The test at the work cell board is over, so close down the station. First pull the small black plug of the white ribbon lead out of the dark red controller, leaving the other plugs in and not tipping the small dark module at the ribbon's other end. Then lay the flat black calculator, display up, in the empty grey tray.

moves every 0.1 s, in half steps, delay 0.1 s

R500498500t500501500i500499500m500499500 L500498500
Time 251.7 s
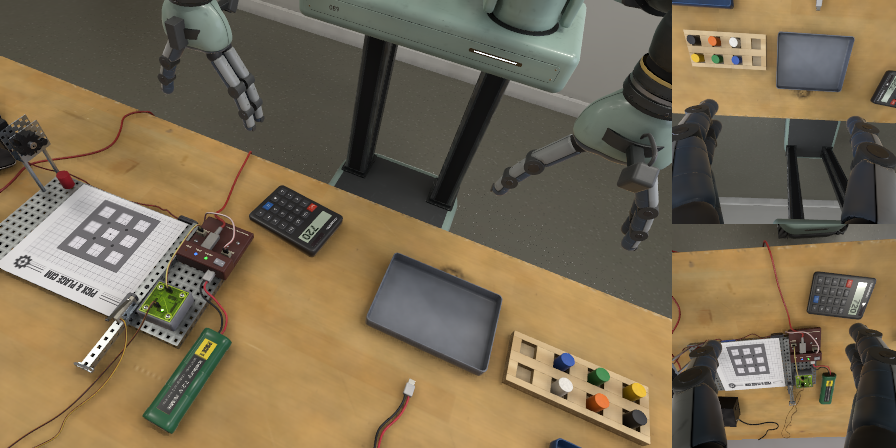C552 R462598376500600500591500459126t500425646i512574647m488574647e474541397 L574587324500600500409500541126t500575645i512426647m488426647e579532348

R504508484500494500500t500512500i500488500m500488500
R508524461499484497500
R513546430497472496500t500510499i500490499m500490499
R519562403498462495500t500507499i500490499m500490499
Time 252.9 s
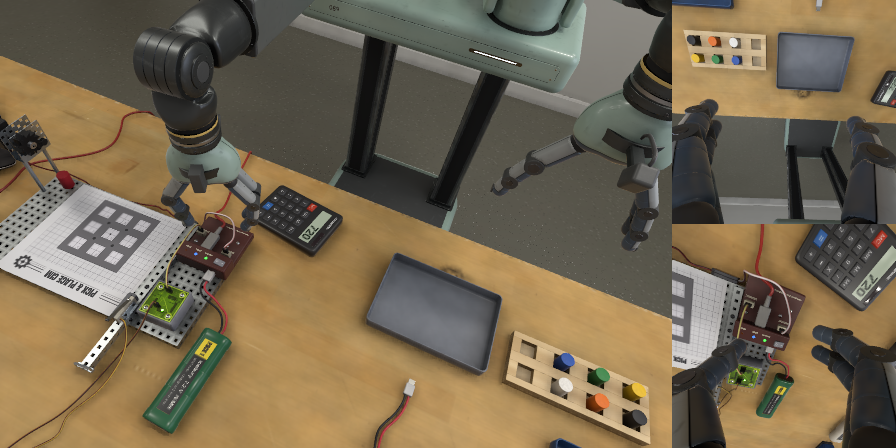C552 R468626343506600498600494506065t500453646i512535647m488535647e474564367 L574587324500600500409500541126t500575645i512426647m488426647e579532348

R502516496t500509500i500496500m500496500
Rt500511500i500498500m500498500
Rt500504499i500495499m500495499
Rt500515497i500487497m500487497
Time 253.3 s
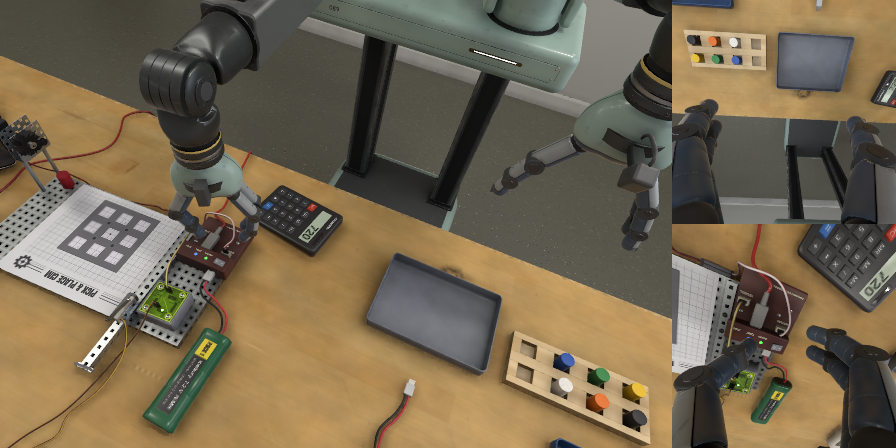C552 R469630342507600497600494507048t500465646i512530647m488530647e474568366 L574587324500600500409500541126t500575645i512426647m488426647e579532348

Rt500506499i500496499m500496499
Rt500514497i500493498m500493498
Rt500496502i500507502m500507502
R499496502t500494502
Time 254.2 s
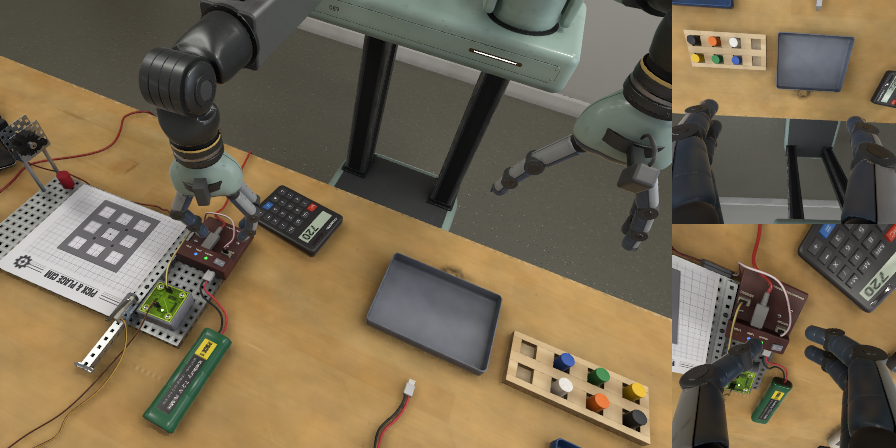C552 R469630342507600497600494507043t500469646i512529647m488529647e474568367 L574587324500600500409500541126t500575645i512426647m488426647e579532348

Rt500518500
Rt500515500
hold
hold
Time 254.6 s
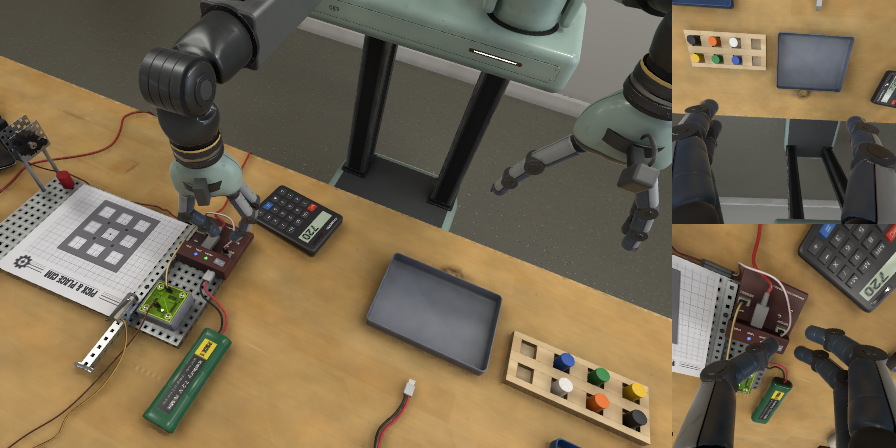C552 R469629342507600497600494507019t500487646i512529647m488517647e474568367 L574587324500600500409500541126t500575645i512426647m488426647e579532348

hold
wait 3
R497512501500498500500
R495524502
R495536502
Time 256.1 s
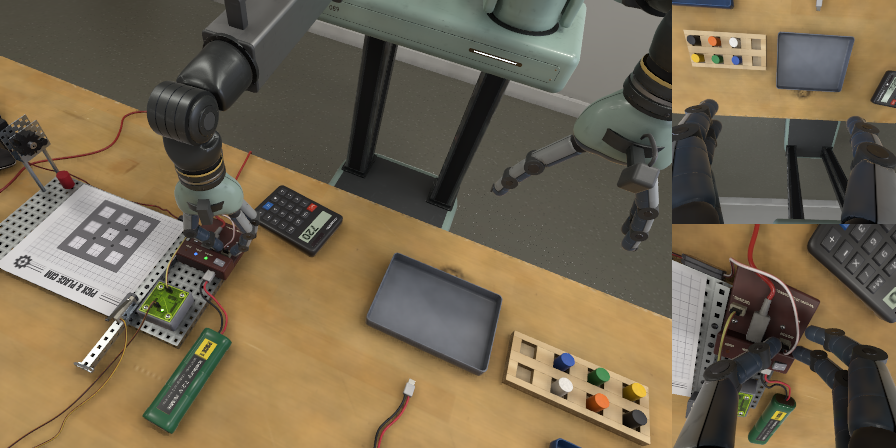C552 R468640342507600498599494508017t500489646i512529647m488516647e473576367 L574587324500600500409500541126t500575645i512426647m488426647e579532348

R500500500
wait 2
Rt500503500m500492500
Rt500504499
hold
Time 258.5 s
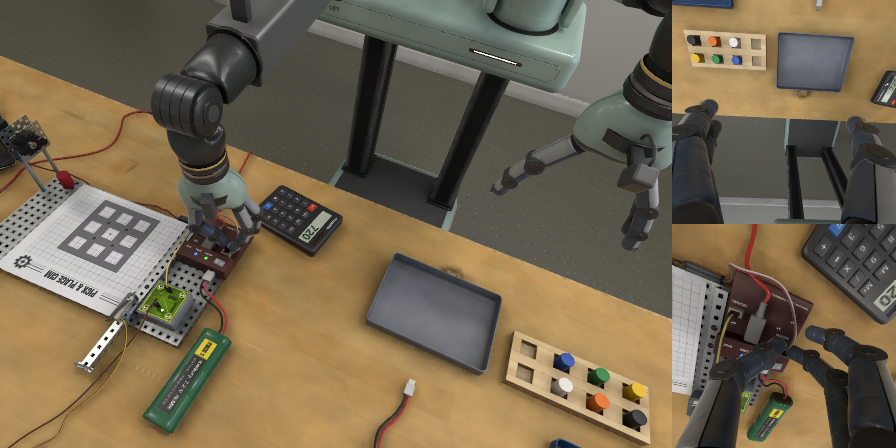C552 R469638343507600497599494508010t500493646i512529647m488510648e475575368 L574587324500600500409500541126t500575645i512426647m488426647e579532348

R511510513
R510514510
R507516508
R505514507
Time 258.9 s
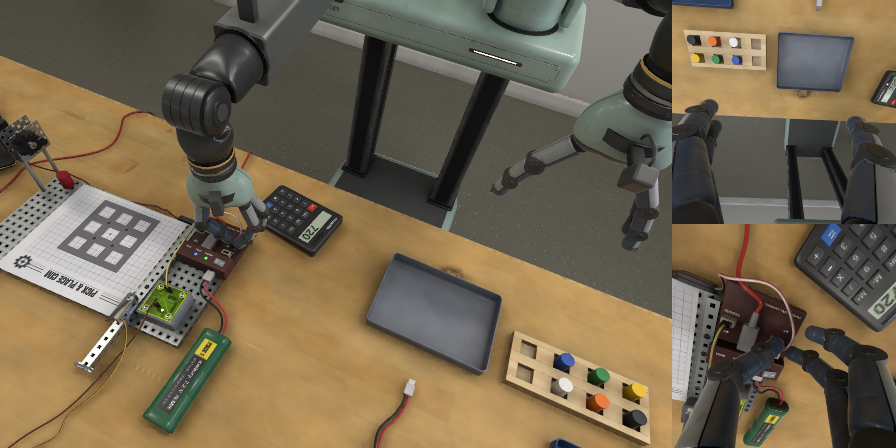C552 R471639345507600497599494508010t500491646i512529647m488508647e477576370 L574587324500600500409500541126t500575645i512426647m488426647e579532348

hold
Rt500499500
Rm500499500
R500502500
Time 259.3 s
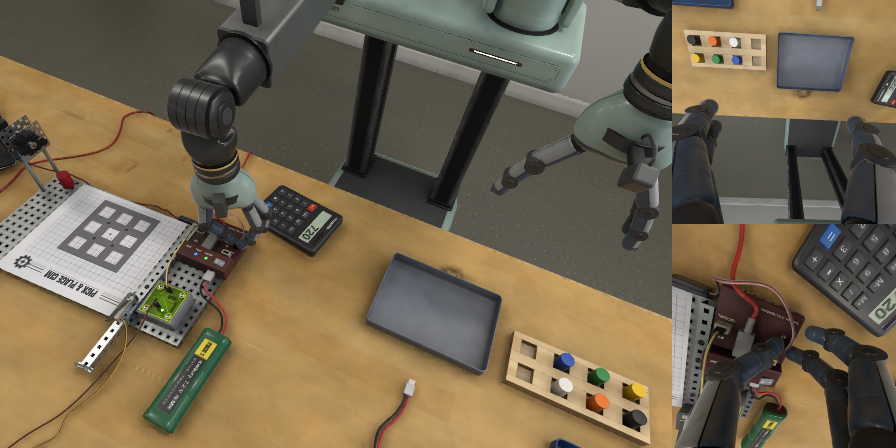C552 R472641346507600497599494508011t500491646i512529647m488508647e477577371 L574587324500600500409500541126t500575645i512426647m488426647e579532348

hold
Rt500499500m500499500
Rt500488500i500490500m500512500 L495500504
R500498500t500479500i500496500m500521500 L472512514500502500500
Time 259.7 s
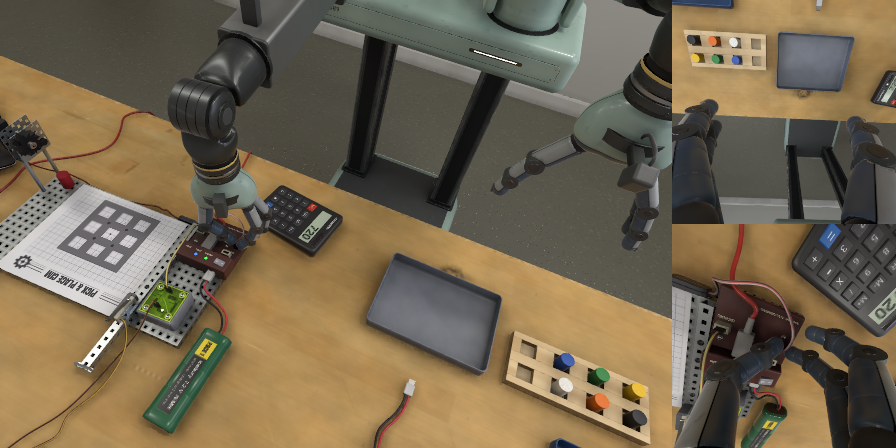C552 R472641346507600497599494508011t500491645i512529647m488508647e477578371 L574587324500600500409500541126t500575645i512426647m488426647e579532348

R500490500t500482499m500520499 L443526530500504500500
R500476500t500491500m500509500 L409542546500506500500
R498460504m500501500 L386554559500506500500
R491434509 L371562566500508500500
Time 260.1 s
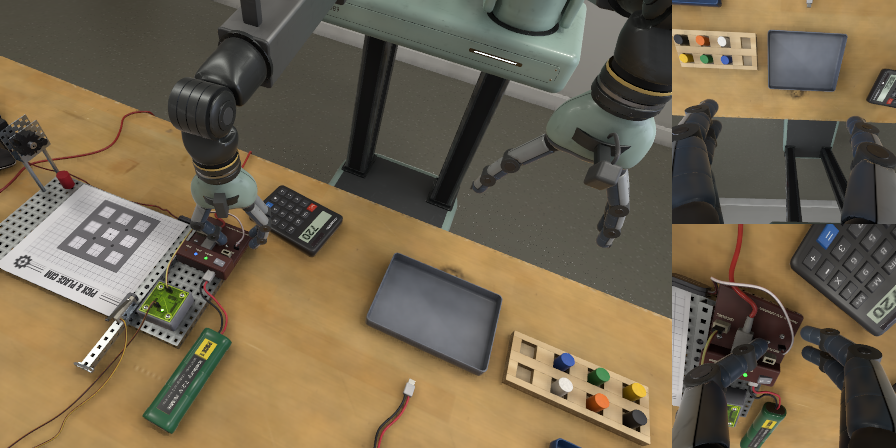C552 R472640346507600497599493508035t500474645i512525647m488527646e477577371 L567590328500600500409500542126t500575645i512426647m488426647e574535351

R484412521t500501500 L364564569500508500500
R464404544t500502500 L363566571500508500500
R445406568 L361566572500508500500
R427418588 L360566574500508500500
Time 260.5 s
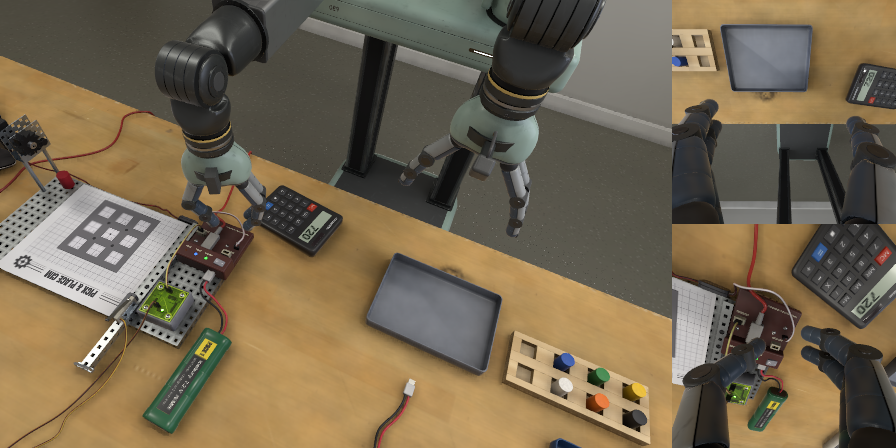C552 R470629349507600497599494508035t500473646i512525647m488525646e476567374 L547601338501600500411501546126t500575645i512426647m488426647e557544360

R416426600 L360566574499508502500
R413434605 L361566572499508502500
R412436607 L362568573499508502500
R413438605 L362568573500508500500
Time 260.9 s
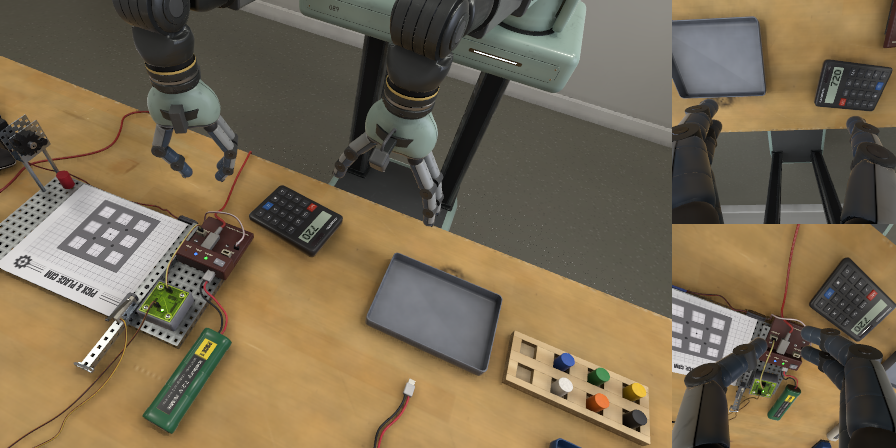C552 R458617363507600497599493508034t500474645i512525647m488525646e466557387 L525611349501600500413501550126t500575645i512426647m488426647e539552370

R417440603 L366572570500508500500
R424446593 L380584562499508502500
R437456577 L401596553499506502500
R458470552 L432596536
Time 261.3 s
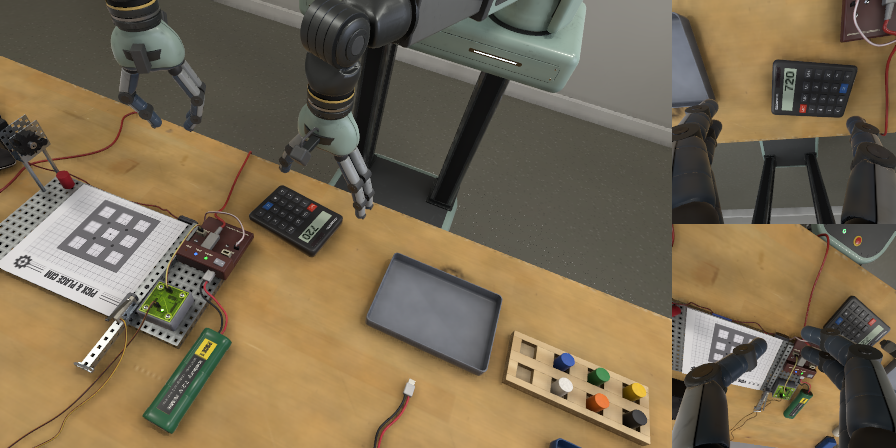C552 R445607380507600497599493508034t500474645i512525647m488525646e455549401 L504623361502600499416502554126t500575645i512426647m488426647e521562378

L461586522
L484558509
L494532503
hold
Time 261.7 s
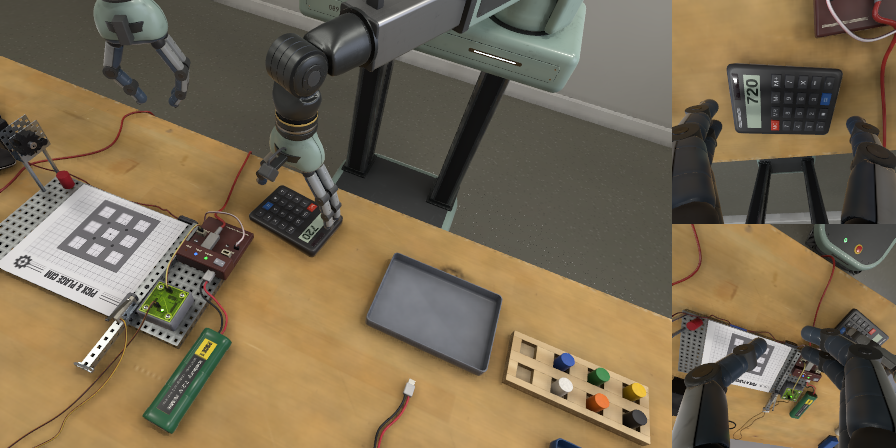C552 R439604386507600497599493508034t500474645i512525647m488525646e451546407 L495637365501600499416502555126t500575645i512426647m488426647e513574382

hold
hold
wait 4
R503498499 L503496499
hold
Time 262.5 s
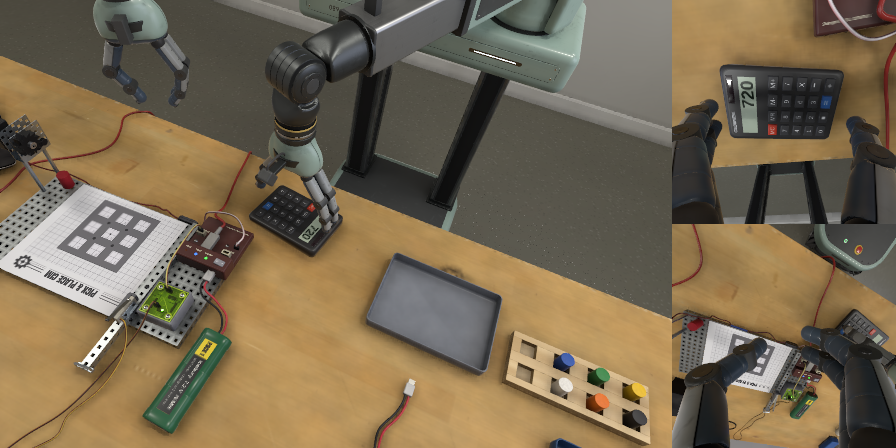C552 R439604386507600497599494508034t500474645i512525647m488525646e451546407 L494639365501600499416501555126t500575645i512426647m488426647e513575382

hold
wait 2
Lt500502499i500498499m500498499
Lt500509495i500491496m500491496
Lt500518488i500481489m500481489
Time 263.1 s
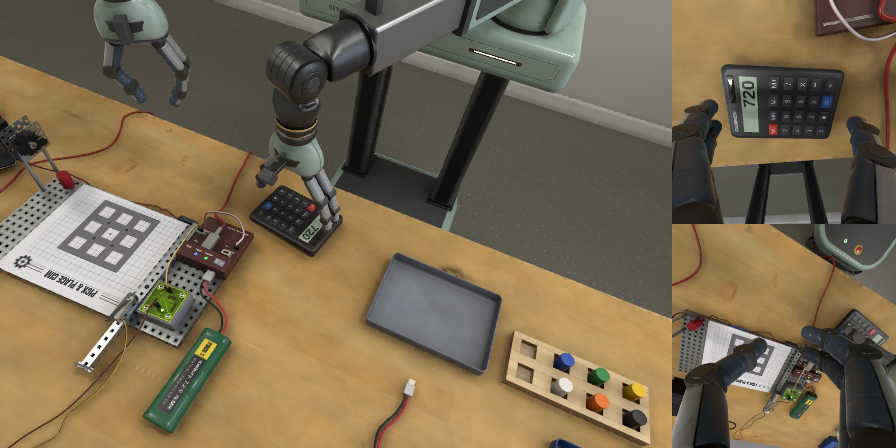C552 R439604386507600497599494508034t500474645i512525647m488525646e451546407 L495638365501600499416501555126t500576645i512425646m488425646e513575382

Lt500523483i500476485m500476485
Lt500519485i500480486m500480486
Lt500510491
Lt500504496
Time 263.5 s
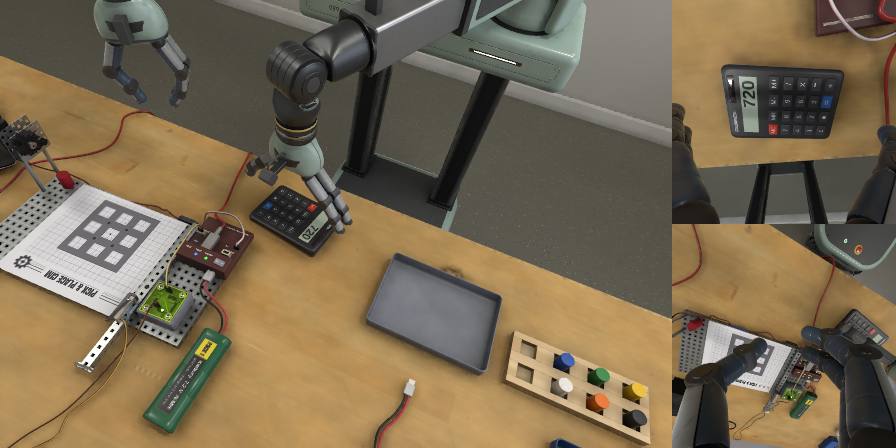C552 R439604386507600497599494508034t500474645i512525647m488525646e451546407 L495638365501600499416501555126t500600628i512400631m488400631e513575382

hold
hold
L503516499t500488510i500513508m500513508
L503534499
L504548500502500501500t500492507i500511507m500511507
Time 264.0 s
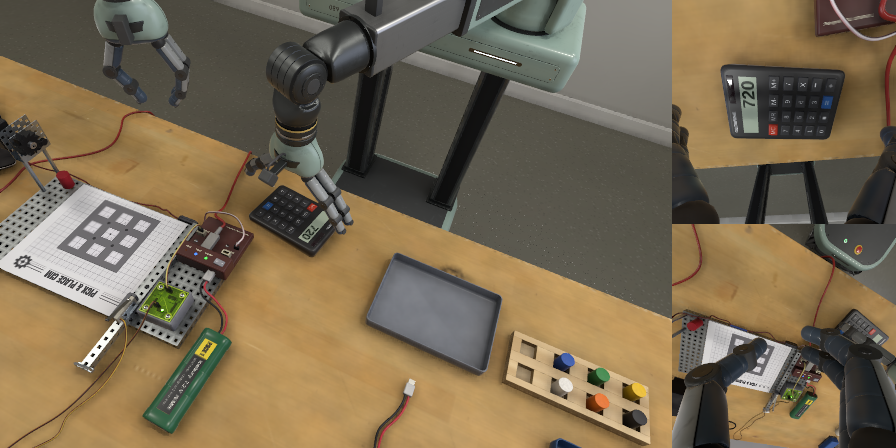C552 R439604386507600497599494508034t500474645i512525647m488525646e451546407 L495639365501600499416501555126t500596631i512404633m488404633e513575382

L503552499t500495504i500502501m500502501
L503546499t500498501i500503502m500503502
L502540501t500498501
L502524501t500499501
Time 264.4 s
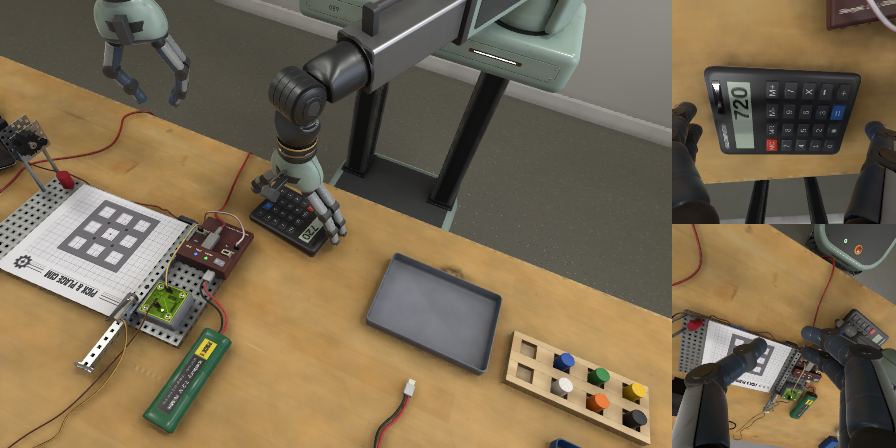C552 R439604386507600497599494508034t500474645i512525647m488525646e451546407 L495647365501600500416500555126t500590636i512411637m488411637e513582382

hold
hold
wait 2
Lt500493504i500506504m500506504
hold
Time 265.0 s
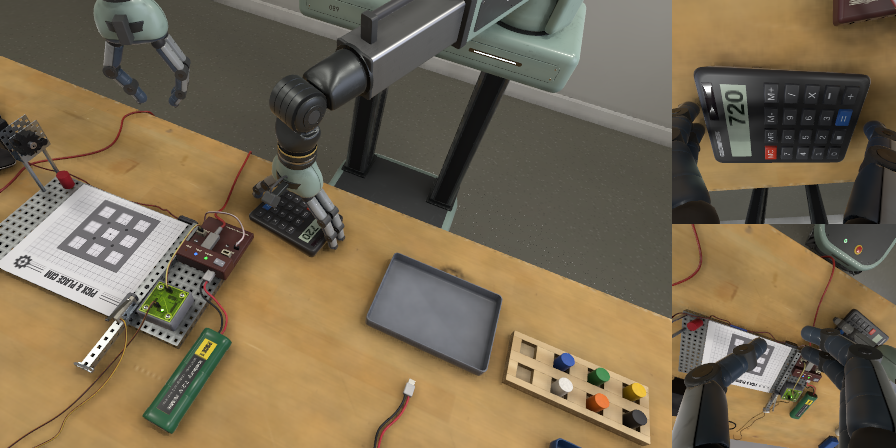C552 R439604386507600497599494508034t500474645i512525647m488525646e451546407 L495650365500600500416500555126t500589637i512412638m488412638e514584382

Li500506504m500506504
Lt500497502i500506503m500506503
Lt500498502i500506504m500506504
Lt500502499i500501500m500501500
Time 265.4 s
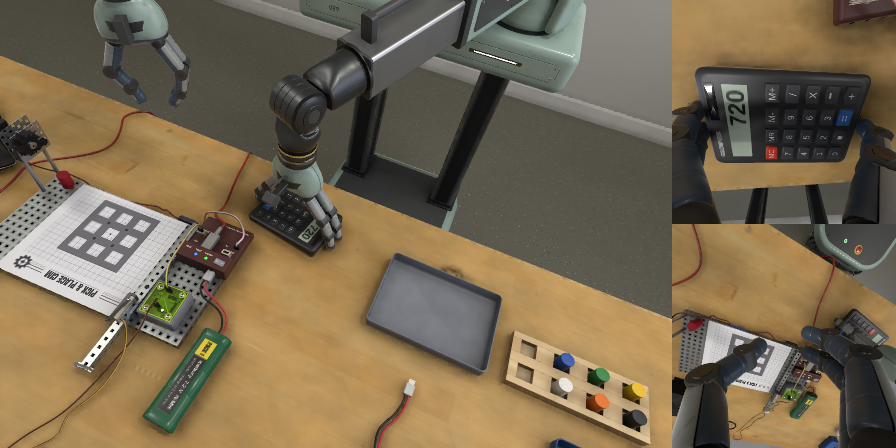C552 R439604386507600497599494508034t500474645i512525647m488525646e451546407 L495650365500600500416500555126t500582641i512419643m488419643e514584382

L500500500t500496502i500504502m500504502
Lt500488504i500509503m500509503
Lt500483506i500512504m500512504
Li500512504
Lt500484507i500512505m500512505
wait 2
R501498498 Lt500484506
hold
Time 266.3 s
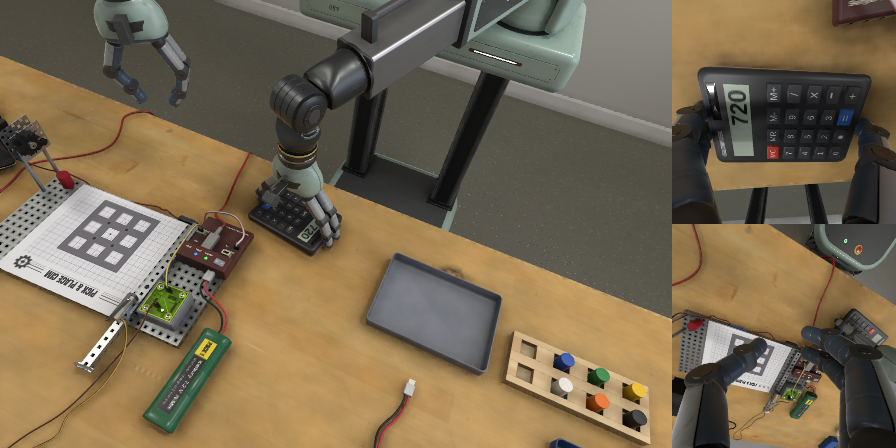C552 R439604386507600497599494508034t500474645i512525647m488525646e451546407 L495650365500600500416500555126t500581642i512422644m488422644e514584382

hold
L500484500
L503466499
L507440495
L519424485
L547428464500498500500
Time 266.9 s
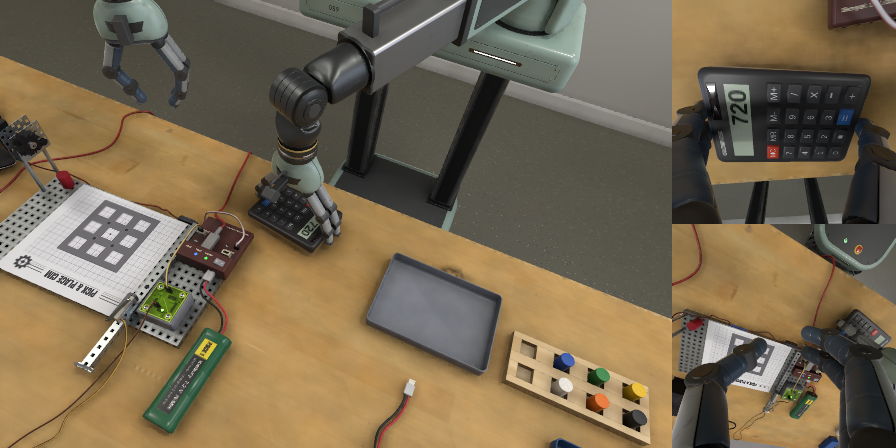C552 R439604386507600497599494508034t500474645i512525647m488525646e451546406 L495646365500600500416500555126t500581642i512422644m488422644e514581382

L576446444500494500500
L602468426500492500500
L614484416500490500500
L620492413501490498500
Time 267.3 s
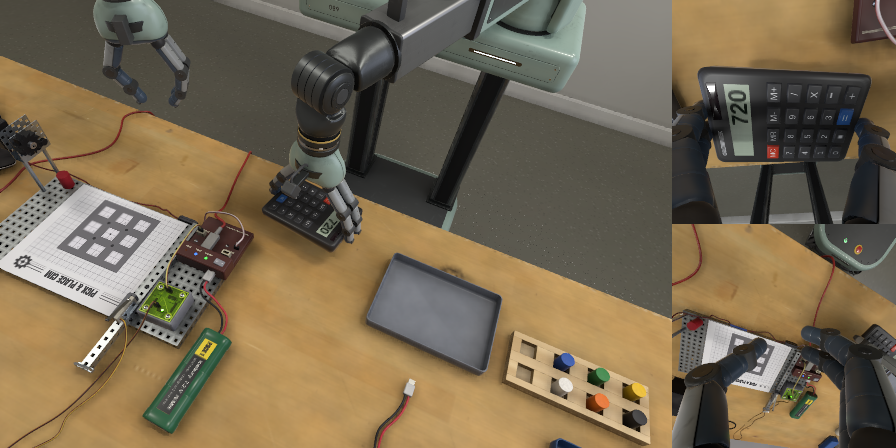C552 R439604386507600497599493508034t500474645i512525647m488525646e451546406 L505637358500600500415500553126t500581642i512422644m488422644e522573376

L621496411499490497500
L622498409498490499500
L622498409498490499500
L622498409500490500500
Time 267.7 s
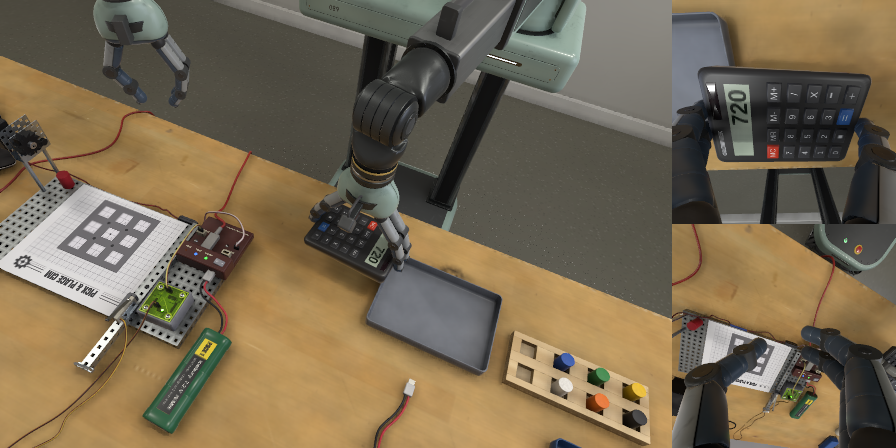C552 R439604386507600497599494508034t500474645i512525647m488525646e451546407 L523636344500600500413500548126t500581642i512422644m488422644e537573364

L621498411500490500500
L613502418500492500500
L601508427498492499500
L576522444
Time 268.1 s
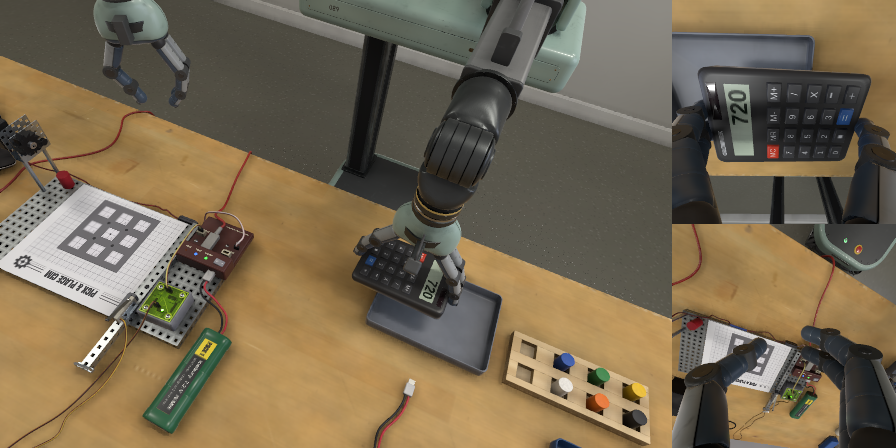C552 R439604386507600497599494508034t500474645i512525647m488525646e451546406 L542636329500600500410500544126t500581642i512422644m488422644e553573352

L552534462
L529530480
hold
hold
